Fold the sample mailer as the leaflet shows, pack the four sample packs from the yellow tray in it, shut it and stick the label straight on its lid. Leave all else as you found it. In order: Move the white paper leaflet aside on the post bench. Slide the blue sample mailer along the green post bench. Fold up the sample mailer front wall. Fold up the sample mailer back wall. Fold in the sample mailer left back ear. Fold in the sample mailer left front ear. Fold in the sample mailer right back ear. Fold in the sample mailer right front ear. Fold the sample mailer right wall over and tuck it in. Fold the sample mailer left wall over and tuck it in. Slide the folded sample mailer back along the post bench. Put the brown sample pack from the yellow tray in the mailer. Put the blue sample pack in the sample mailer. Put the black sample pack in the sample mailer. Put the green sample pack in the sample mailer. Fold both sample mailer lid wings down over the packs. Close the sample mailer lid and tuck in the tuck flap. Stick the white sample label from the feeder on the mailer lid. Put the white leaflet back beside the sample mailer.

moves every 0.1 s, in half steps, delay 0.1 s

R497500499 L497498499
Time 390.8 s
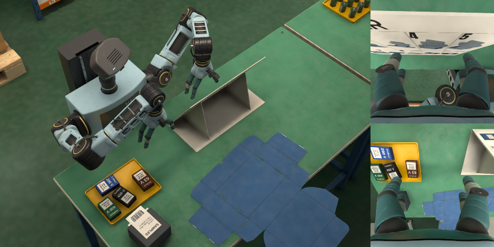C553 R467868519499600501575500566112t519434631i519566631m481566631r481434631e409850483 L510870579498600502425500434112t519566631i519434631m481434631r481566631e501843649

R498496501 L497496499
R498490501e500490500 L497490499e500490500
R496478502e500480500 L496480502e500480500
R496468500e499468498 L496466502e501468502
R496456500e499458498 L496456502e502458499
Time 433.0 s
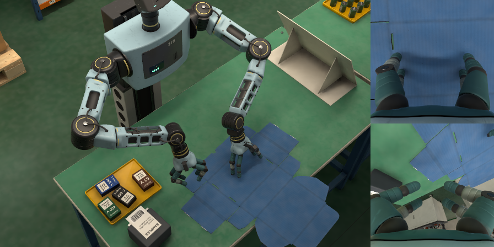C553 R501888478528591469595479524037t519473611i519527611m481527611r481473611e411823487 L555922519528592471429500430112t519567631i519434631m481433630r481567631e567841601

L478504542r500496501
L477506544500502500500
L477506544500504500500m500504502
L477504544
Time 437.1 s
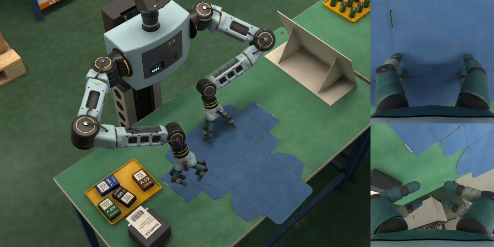C553 R501888478528591469595479524037t519473611i519527611m481527611r481473611e411823487 L529922561526592470423500436112t519567631i519434631m481434631r481566631e573846621

L489506518500502500500
hold
L496504508
hold
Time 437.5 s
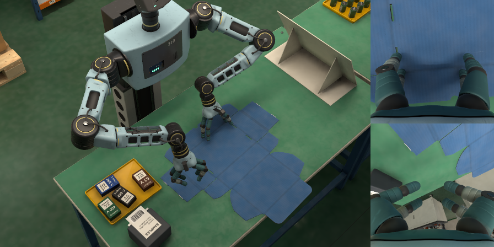C553 R501888478528591469595479524037t519473611i519527611m481527611r481473611e411823487 L527922563525592469423500437112t519567631i519434631m481434631r481566631e573847621

hold
hold
R496500514498490501500 L498490504501488507500t500489500i500511500m500512500r500488500
R494502524497482505500 L500476503502478514500t500488500i500512500r500487500
R489504530496474508500 L503466497501468520500t500489500i500511500m500512500r500488500
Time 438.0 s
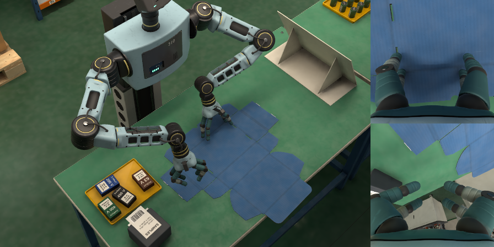C553 R501888479528591470594479526037t519473611i519527611m481527611r481473611e410823487 L527921563525592471425499434106t519561632i519439632m481438631r481561632e573846622

R486506533496472508500 L506468492503466521500t500489499i500510499m500511499r500490499
R486506533496472508500 L512478487503464521500t500489500i500511500m500511500r500489500
R488504532496472508500 L515486484501464523500t500489500i500511500m500512500r500489500
R488504532496472508500 L517492483500464521500t500488500i500512500m500512500r500488500
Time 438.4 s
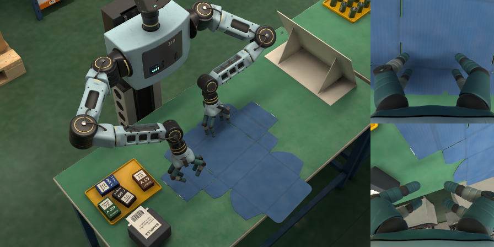C553 R499889485529592472590485542037t519473611i519527611m481527611r481473611e409823487 L528917562518595476440491421079t519547631i519452631m481452631r481548631e574845625

R488504532496472508500 L517496483500466521500t500488500i500511500m500512500r500488500
R487506534496472508500 L517498480500466521500t500498500i500501500m500501500r500499500
R487506534496474508500 L517500480500466521500t500492499i500512499m500513499r500488499
R487504534496474508500 L519500479503466521500t500497500i500504500m500504500r500495500
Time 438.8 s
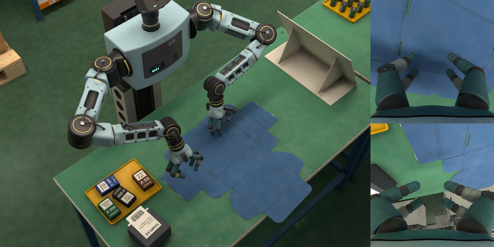C553 R497890490529592475582490556037t519473611i519527611m481527611r481473611e407823487 L531916558510597479459485410060t519537631i519461631m481462631r481538631e574845626

R488504532497472505500 L520500480503466521500i500505500
R488504532497472505500 L520498480501466523500t500493499i500511498m500510498r500490498
R488506532496472508500 L519498482500466521500t500500501i500501500m500499500r500501500
R486506533496472508500 L519498479500464521500t500501500m500499500r500501500
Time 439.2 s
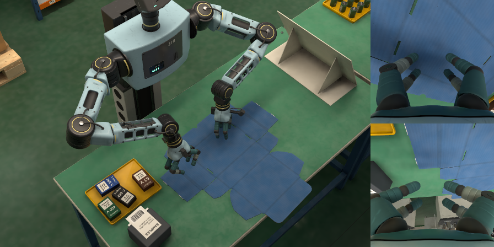C553 R494891495529593477572494569037t519473611i519527611m481527611r481473611e406823487 L534916555501598482480482404044t519530631i519470631m481471631r481530631e574845628

R486506533496472508500e503492500 L520498480501464520500
R488504532496472508500 L520498480500464521500
R488504532496472508500 L519498482500466521500
R488504532496472508500 L520498483500466521500r500501500
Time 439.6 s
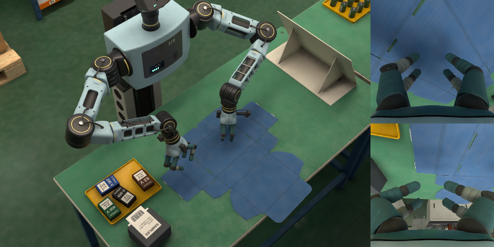C553 R492892501528594480560499580037t519473611i519527611m481527611r481473611e406822487 L538916551493598482503482402049t519533631i519468631m481468631r481532631e574844628

R486504533496472508500 L521498482500466521500
R488504532496474508500 L519498482500466521500
R488506532496474508500 L519498482503466521500
R489506530496472508500 L519498482503466521500
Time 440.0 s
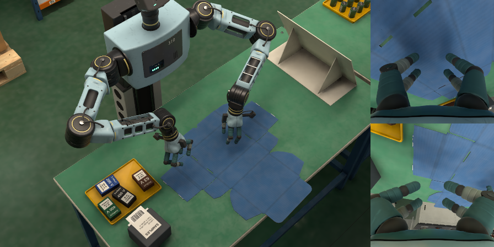C553 R490893506527595482546504589037t519473611i519527611m481527611r481473611e407822487 L541916548484597480525484405049t519533631i519468631m481468631r481533631e574845629

R489506530496472508500 L520498480500464521500
R488506532496472508500 L519500482500464521500
R486504533496472508500 L517504483500464521500
R486504533496472508500 L514508486500466521500
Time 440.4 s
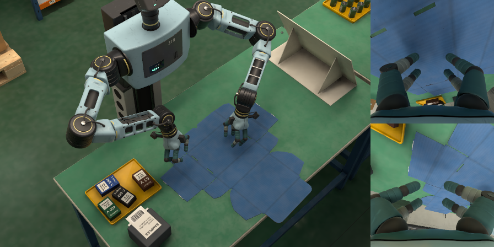C553 R488894511525596484531508595037t519473611i519527611m481527611r481473611e408822487 L544916544476594476546490412049t519533631i519468631m481468631r481533631e573846630

R486504533496472508500 L509514489501466520500
R486506533496472508500 L506524495503466521500
R488506532498474507500 L503528497501466520500
R491506523498482504500 L500524500499476514500
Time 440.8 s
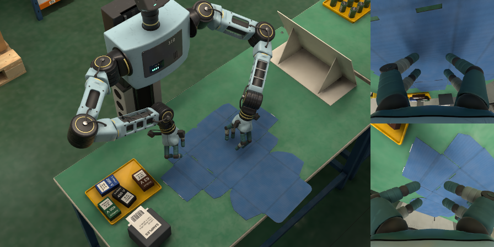C553 R486895517523596486514511598037t519473611i519527611m481527611r481473611e409822487 L546918542470591472564498423049t519533631i519468631m481468631r481533631e572849631

hold
hold
L498498501500500500500
L498498501
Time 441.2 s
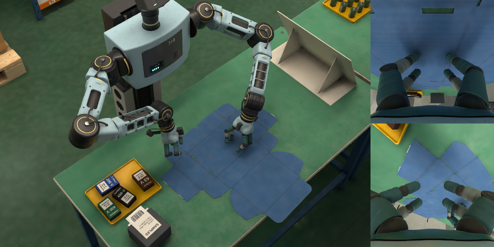C553 R485896519522597487508512599037t519473611i519527611m481527611r481473611e410822487 L546921542468590469570500429049t519533631i519468631m481468631r481533631e572849632

R498498501
L500502500
L498506501
L498510501
L500512503
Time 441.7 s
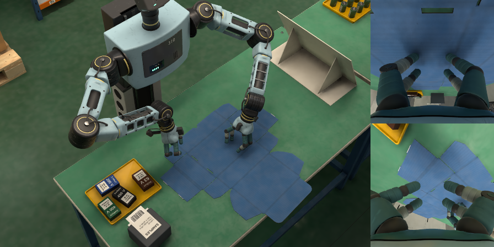C553 R485895519523597487508512599037t519473611i519527611m481527611r481473611e410822487 L546921542468590469570500428049t519533631i519468631m481468631r481533631e572850631

hold
hold
hold
L500510503
Li500499501
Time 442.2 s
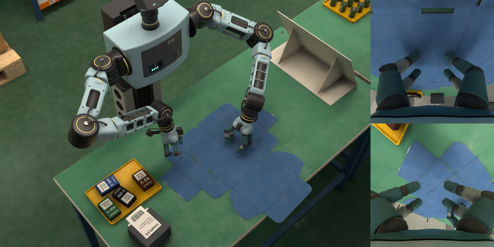C553 R485896519523597487508512599037t519473611i519527611m481527611r481473611e410822487 L546921542468590469570500429049t518533631i519467631m481468631r481533631e572850631

hold
L500508503
Lt500501501
hold
hold
L498510504t501501501
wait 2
R503510521498486504500
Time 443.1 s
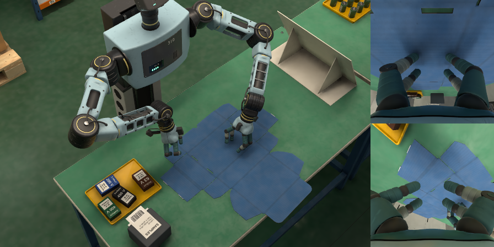C553 R485896519523597487508512599037t519473611i519527611m481527611r481473611e410822487 L546921542469590469570500429049t519533631i519467631m481468631r481533631e572850631

R505520543496474508500
R508528559495464510500 L500510503
R508530562493460511500 Lt500501500
R508530564495460512500
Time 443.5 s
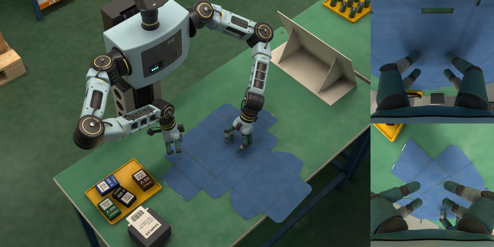C553 R486899525520597488493514599037t519473611i519527611m481527611r481473611e419824486 L546921542469590469570500428049t519533631i519467631m481468631r481533631e572850631

R506530566495460512500
R506530566496460511500
R506528566496460511500
R509528566495460510500
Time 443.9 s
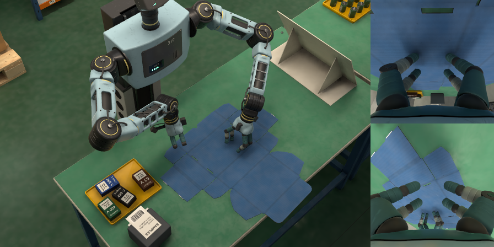C553 R487904536516598489469516594037t519473611i519527611m481527611r481473611e432827487 L546921542468590469570500429049t518533631i519467631m481468631r481533631e572850631

R509528566495460510500 Lt501502500
R509528563495460510500
R508530559496462511500
R509532550498468510500 Li500498501
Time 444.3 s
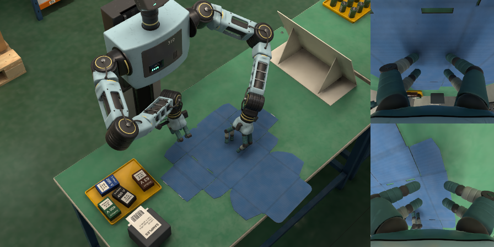C553 R488909547513599489447516583037t519473611i519527611m481527611r481473611e446830491 L546921542468590469570500428049t519533631i519467631m481468631r481533631e572850631

R509536542498474507500
R509542532498480504500
R508548522498486504500
R509550516498488504500e529522522
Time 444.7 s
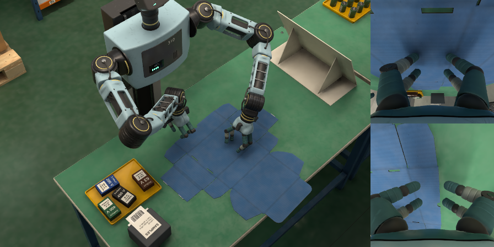C553 R489916554510599489434515574037t519473611i519527611m481527611r481473611e453835496 L546921542468590469570500428049t519533631i519467631m481468631r481533631e572850631

R510546512498490501500
R508532509
hold
R501504502500500500500
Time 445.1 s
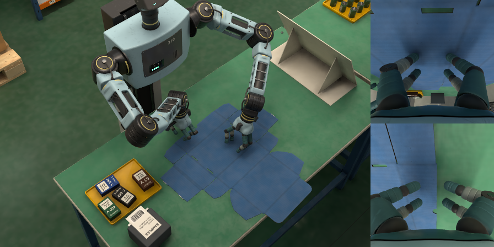C553 R491923556509599489430515570037t519473611i519527611m481527611r481473611e457837498 L546921542468590469570500428049t519533631i519467631m481468631r481533631e572850631

R498500501
Lt500502501i500497501
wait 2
R502504499
R503510497 Lt500502500
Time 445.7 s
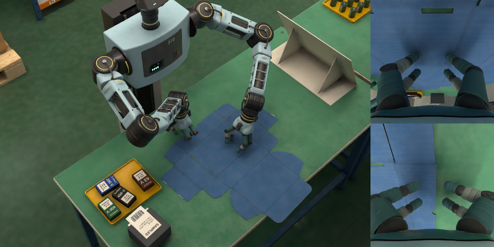C553 R491923556509599489430515570037t519473611i519527611m481527611r481473611e457838499 L546921542468590469570500429049t519533631i519467631m481468631r481533631e572849631

R503514497
R503512497 Li500497500
R502508499
hold
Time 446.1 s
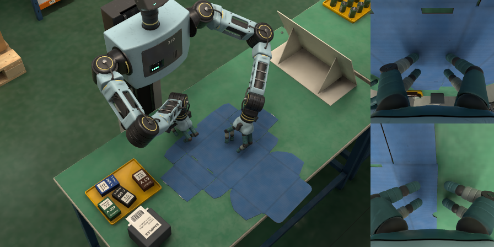C553 R491925556509599489430514570037t519473611i519527611m481527611r481473611e457839499 L546921542468590469570500429049t518533631i519467631m481468631r481533631e572850631

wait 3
R500500500 Li500497501
hold
R500502500 Lt501502501
hold
R500504500
hold
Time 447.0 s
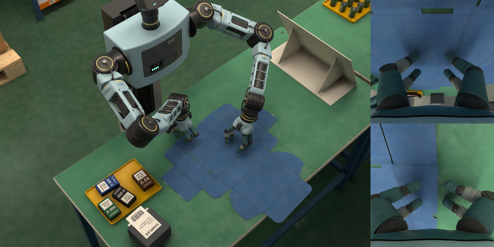C553 R492926556509599489430515570037t519473611i519527611m481527611r481473611e457839499 L546921542468590469570500429049t519533631i519467631m481468631r481533631e572849631

hold
R498502501 Lt501503500
hold
R497502500
Lt500503500
hold
R500502500i500501500m500501500
